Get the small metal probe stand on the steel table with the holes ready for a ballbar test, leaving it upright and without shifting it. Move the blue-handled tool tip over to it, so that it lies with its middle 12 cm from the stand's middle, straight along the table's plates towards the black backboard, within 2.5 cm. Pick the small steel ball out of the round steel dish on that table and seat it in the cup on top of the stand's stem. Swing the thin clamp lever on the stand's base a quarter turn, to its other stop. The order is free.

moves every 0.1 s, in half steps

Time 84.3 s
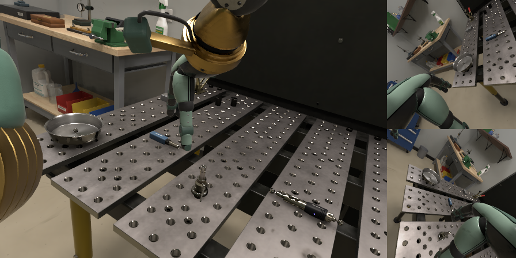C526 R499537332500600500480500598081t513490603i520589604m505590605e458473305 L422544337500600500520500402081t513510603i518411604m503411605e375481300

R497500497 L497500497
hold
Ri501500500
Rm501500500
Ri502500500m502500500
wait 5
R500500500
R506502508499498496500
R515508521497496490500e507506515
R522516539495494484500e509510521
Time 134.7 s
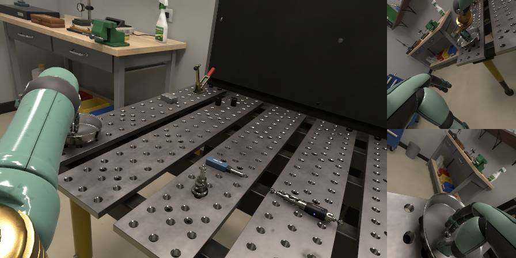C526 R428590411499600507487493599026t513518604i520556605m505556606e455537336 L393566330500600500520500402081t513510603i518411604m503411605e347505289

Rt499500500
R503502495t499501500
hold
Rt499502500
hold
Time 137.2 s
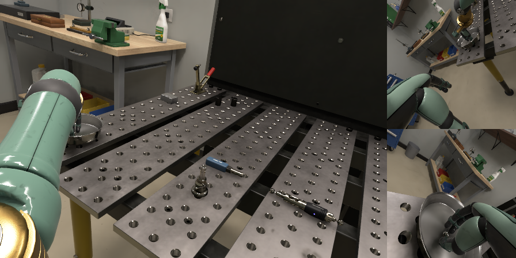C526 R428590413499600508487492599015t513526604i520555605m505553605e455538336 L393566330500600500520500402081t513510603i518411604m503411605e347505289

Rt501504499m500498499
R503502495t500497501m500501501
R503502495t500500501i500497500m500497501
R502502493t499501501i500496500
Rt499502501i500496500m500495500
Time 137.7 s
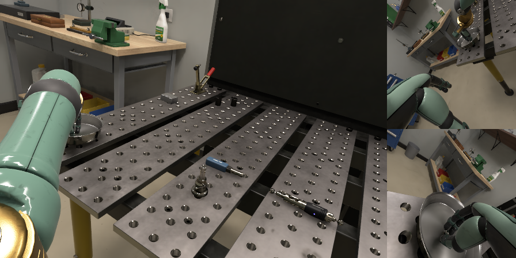C526 R428590412499600508487492599009t513529604i520551605m505550606e455538336 L393566330500600500520500402081t513510603i518411604m503411605e347505289

Rt499503500i500496500m500494499
Rt500499500i500499500m500499499
Rt500504499m500499499
Rt500506498i500498499m500498499
Rm500497499
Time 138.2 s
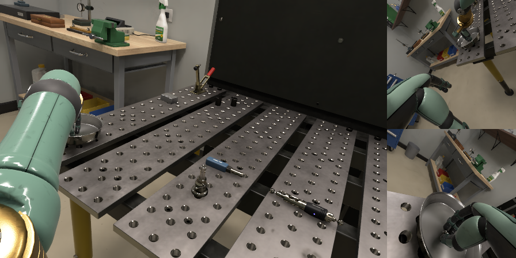C526 R428590412499600508487492599006t513531604i520550605m505549605e455538336 L393566330500600500520500402081t513510603i518411604m503411605e347505289

hold
Ri499497499
hold
hold
R502500496
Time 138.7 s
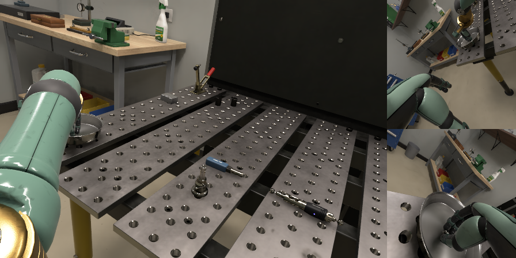C526 R428590412499600508487492599006t513531604i520550605m505548605e455538336 L393566330500600500520500402081t513510603i518411604m503411605e347505289

R502498496
R501492494
R501486492
R501478492
R502474493
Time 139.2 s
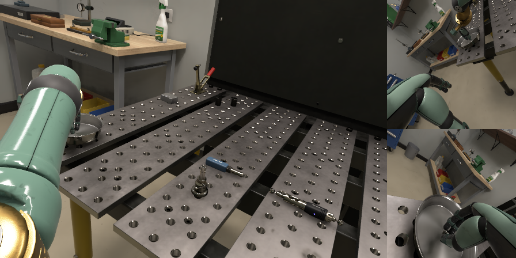C526 R428587413499600508487492599006t513531604i520550605m505548605e455536336 L393566330500600500520500402081t513510603i518411604m503411605e347505289

R502474493
R502474493
R502478493
R502484493
R502492493
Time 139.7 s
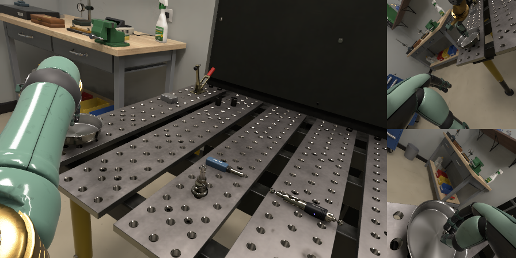C526 R428581413499600508487492599006t513531604i520550605m505548605e455534335 L393566330500600500520500402081t513510603i518411604m503411605e347505289

hold
hold
R508488488500502500500
R520474484500504500500
R535462477500506500500
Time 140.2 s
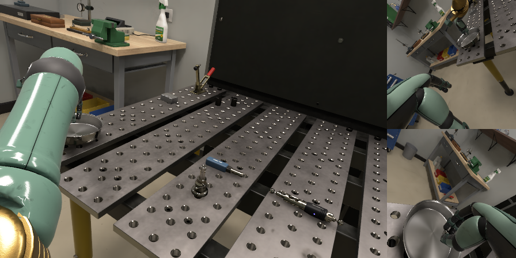C526 R431578411499600508489492599006t513531604i520550605m505548605e457530335 L393566330500600500520500402081t513510603i518411604m503411605e347505289

R550458470500508500500
R569466462497510500500
R584478455497512500500
R592486451497512500500
R593490450497512500500
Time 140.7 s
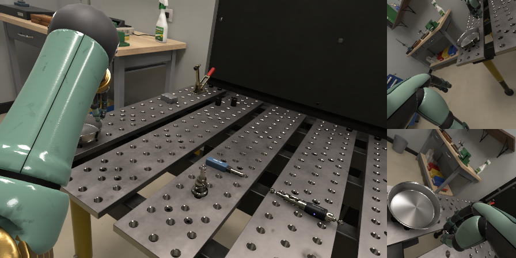C526 R452570401499600507499493600006t513531604i520550605m505548605e471512326 L393566330500600500519500402081t513510603i518411604m503411605e347505289

R593492450497512500500e559472465
R593492450496512498500
R594490451496512498500
R593490453496512498500
R593490453496514498500
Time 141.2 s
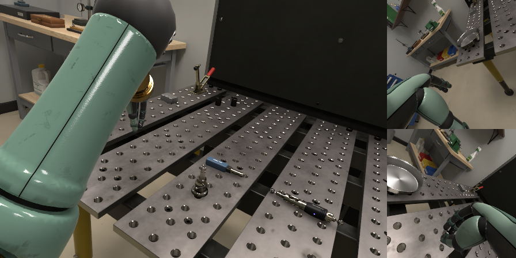C526 R477568388499600505510495599006t513531604i520550605m505548605e486505314 L393566330500600500519500402081t513510603i518411604m503411605e347505289

R594490451496514498500
R594490451496512498500
R593490453496512498500
R581496457496510498500e527500467
R572498462496510498500e486482483
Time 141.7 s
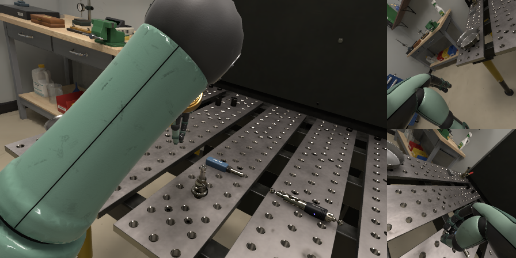C526 R501567376499600501520499598006t513531604i520550605m505548605e499505301 L393566330500600500519500402081t513510603i518411604m503411605e347505289

R567500466497510497500e466476497
R561506471500510497500e478486502
R553514473499508498500e495498504
R538516480499506498500e502504506
R523512487e504504507
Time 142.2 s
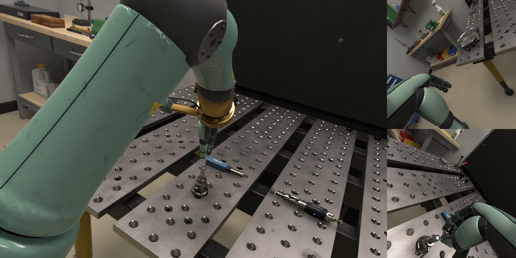C526 R515570370500600501527499596006t513531604i520550605m505548605e496501299 L393566330500600500520500402081t513510603i518411604m503411605e347505289

R509506492e501504507
Re499502506
R497498497499500498500
hold
hold
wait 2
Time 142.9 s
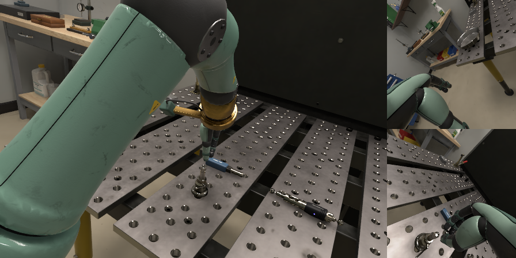C526 R516570369500600500527500596006t513531604i520550605m505548605e496501299 L393566330500600500520500402081t513510603i518411604m503411605e347505289

R494498499
hold
R497498500
hold
hold
